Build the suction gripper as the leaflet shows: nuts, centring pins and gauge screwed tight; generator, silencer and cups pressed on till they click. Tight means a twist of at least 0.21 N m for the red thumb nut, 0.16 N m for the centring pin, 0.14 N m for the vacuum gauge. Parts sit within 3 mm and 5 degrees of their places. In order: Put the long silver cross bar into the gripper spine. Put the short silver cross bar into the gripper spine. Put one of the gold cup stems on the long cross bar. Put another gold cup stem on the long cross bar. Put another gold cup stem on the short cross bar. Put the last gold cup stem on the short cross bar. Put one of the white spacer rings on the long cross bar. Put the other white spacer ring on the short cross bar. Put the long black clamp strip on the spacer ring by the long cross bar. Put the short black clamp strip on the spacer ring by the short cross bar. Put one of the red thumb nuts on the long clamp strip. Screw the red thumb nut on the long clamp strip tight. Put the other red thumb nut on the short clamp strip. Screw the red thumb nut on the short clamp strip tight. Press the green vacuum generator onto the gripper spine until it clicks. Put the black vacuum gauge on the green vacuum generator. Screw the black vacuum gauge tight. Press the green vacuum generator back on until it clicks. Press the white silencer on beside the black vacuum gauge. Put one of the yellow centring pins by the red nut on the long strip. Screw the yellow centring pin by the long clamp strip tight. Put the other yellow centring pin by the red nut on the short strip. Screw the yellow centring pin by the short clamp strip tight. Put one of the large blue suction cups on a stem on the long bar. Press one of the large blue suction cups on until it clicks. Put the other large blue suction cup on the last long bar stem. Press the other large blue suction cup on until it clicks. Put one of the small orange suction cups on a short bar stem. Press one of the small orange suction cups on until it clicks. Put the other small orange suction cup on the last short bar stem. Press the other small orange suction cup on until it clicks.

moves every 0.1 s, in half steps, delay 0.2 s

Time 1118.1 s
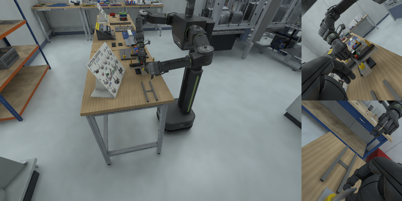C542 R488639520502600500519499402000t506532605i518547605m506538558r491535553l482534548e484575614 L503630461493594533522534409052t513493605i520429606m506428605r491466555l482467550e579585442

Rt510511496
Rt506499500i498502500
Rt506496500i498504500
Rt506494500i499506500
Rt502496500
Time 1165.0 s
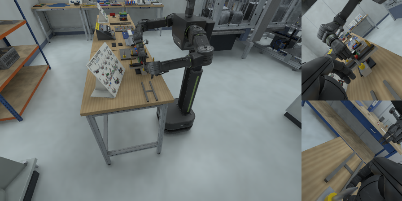C542 R488640520501600499537499407001t511530604i514550605m506537553r492536548l482535543e485593615 L503630461493594533522534409052t513493605i520429606m506428605r491466555l482467550e579585442

Rt502503499i500498499m500500501r500500501l500500501e508542496
Rt499501500i500499500m501500500r500500499l500500499
Rt499500500i500501500l500501499
hold
hold
Ri500499500
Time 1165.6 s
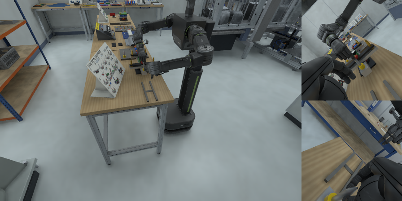C542 R489639520501600499537499407003t510529605i513551605m506537554r492536548l481535543e486598615 L503630461492594533522534409052t513493605i520429606m506428605r491466555l482467550e579585442

Rt500501499
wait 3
Rt500502500
hold
hold
Rt503504499i500497499m499499508r500498507l501497506
Rm499499506r500498506l501498505
Ri500496499m499500504r500499504l501499503
Rt501504499m500501499r500501499
hold
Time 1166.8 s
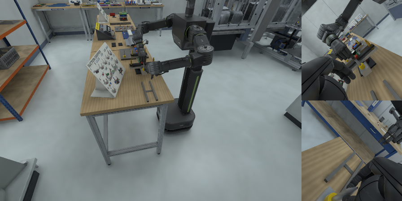C542 R488640520501600499537499407001t511529604i513550605m505537559r492534552l482534547e486598615 L503630461493594533522534409052t513493605i520429606m506428605r491466555l482467550e579585442

Rl500500499
Rm500500499
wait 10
Rm500500501r500500501l500500501
Rt500496500i501504500m500500502r500500502l500500502
Rt498495500m500500503
Rt495497500i505503500r500500502l500500502
Rt491501500i508499500m500500502r500500502
Rt490505500i509496500m500500502r500500502l500500502
Rt494507500i506494500r500500502
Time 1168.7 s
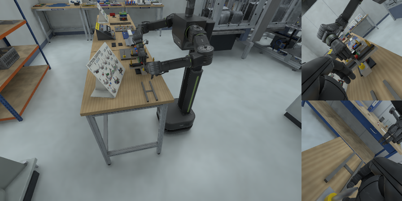C542 R489640520501600499537499407007t508525604i516554605m506537560r492535554l482533549e486598615 L503630461493594533522534409052t513493605i520429606m506428605r491466555l482467550e579585442

Rt500508500i501493499
Rt507509499i496491498m500501501
Rt509510498i494490497r500500501
Rt509504499i496494498
Ri497495498m500500501
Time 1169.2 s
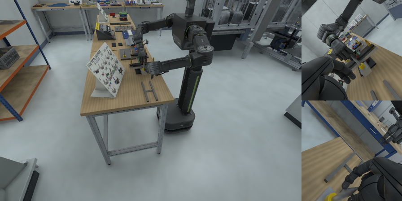C542 R489640520501600499537499407000t504535604i521545604m506537562r492535556l482533550e486598615 L503630461493594533522534409052t513493605i520429606m506428605r491466555l482467550e579585442

Ri498495498l500500501
Rt507504499i497495498
Rt508504498i497495497
Rt509505498i497494497
hold
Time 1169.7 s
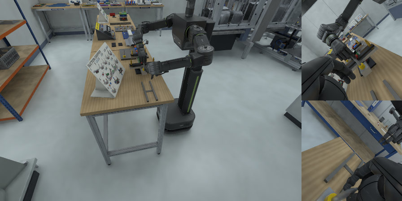C542 R489640520501600499537499407000t505534604i518547605m506537563r492535557l482533551e486598615 L503630461493594533522534409052t513493605i520429606m506428605r491466555l482467550e579585442

Ri498493497
hold
Rt504496500i498503500
Rt504493500i499506500r500500501
Rt503492500
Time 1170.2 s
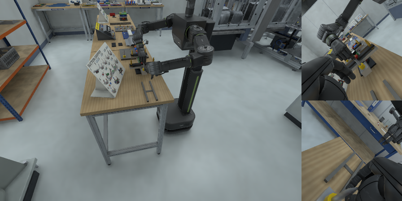C542 R488640520501600499537499407000t508533604i513549605m506537564r492535557l482533551e486598615 L503630461493594533522534409052t513493605i520429606m506428605r491466555l482467550e579585442

Rt499495500i503503500
Rt493500500i507500500
Rt490504500i510496500
Rt490506500i508494500
Rt496507500i503493500
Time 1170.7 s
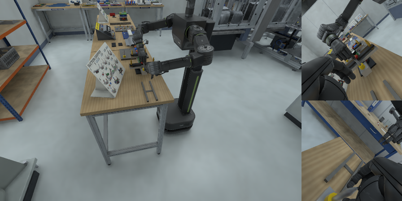C542 R489640520501600499537499407007t507526604i518554605m506537564r492535558l482533551e486598615 L503630461492594533522534409052t513493605i520429606m506428605r491466555l482467550e579585442

Rt504509500i498492499
Rt509510499i495490497
Rt510506500i496493498
hold
Rt508504499i497495498
